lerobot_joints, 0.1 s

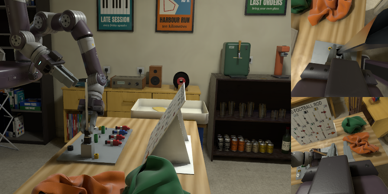R joints 5 -1 37 135 0 -44 0, 431 -224 316, 79 -8 -61, -10 -100 0, 26. L joints -24 61 15 84 -90 -36 31, 450 -129 118, 0 -65 -76, -100 -1 0, 22. Torso joints 848. Base. Camera 797 -1168 466, -12 97 -20, 99 12 2
{"right_j1.pos": 5.1, "right_j2.pos": -0.5, "right_j3.pos": 37.2, "right_j4.pos": 135.2, "right_j5.pos": 0.5, "right_j6.pos": -44.3, "right_j7.pos": -0.2, "right_grip.pos": 28, "left_j1.pos": -24.0, "left_j2.pos": 60.7, "left_j3.pos": 15.5, "left_j4.pos": 84.2, "left_j5.pos": -90.4, "left_j6.pos": -36.2, "left_j7.pos": 31.4, "left_grip.pos": 23, "t1.pos": 847.5, "forward.pos": 0.0, "left.pos": 0.0, "turn_left.pos": 0.0}

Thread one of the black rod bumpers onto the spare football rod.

{"right_j1.pos": 5.1, "right_j2.pos": -0.5, "right_j3.pos": 37.2, "right_j4.pos": 135.2, "right_j5.pos": 0.5, "right_j6.pos": -44.4, "right_j7.pos": -0.2, "right_grip.pos": 28, "left_j1.pos": -24.1, "left_j2.pos": 61.4, "left_j3.pos": 15.7, "left_j4.pos": 83.5, "left_j5.pos": -89.7, "left_j6.pos": -36.0, "left_j7.pos": 30.7, "left_grip.pos": 17, "t1.pos": 847.6, "forward.pos": 0.1, "left.pos": -0.1, "turn_left.pos": 0.0}
